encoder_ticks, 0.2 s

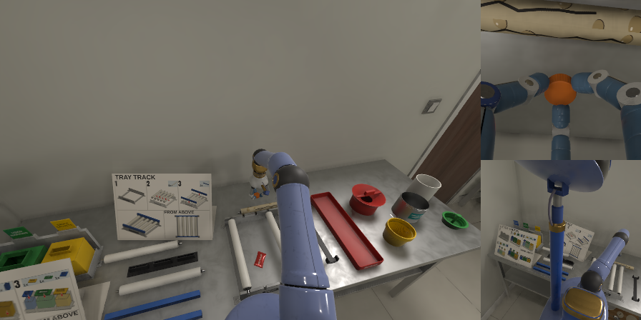R joints 18 67 17 56 -18 55 -68, 685 -111 64, 7 0 -100, 41 91 3, 24, tips 0 -21 146, 17 10 146, -18 10 146. Torso joints 589. Base. Camera 25 131 827, 77 -18 -61, -23 -97 0
2253,2810,2239,2682,1848,2676,1275,24,0,-21,146,17,10,146,-18,10,146,589,0,0,2048

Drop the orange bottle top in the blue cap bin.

2251,2703,2235,2846,1856,2626,1331,10,0,-9,141,2,1,137,-4,2,139,589,0,0,2048
